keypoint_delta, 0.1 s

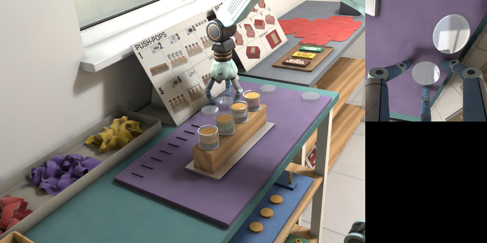R 86 621 1256, 0 100 0, -70 0 71, 71, tips 0 -44 147, 38 21 146, -38 21 146. Base. Camera 651, -5 48 87, 99 10 0

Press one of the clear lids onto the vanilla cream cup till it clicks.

R500501500490500510510500489t500512500i490495500m510494500
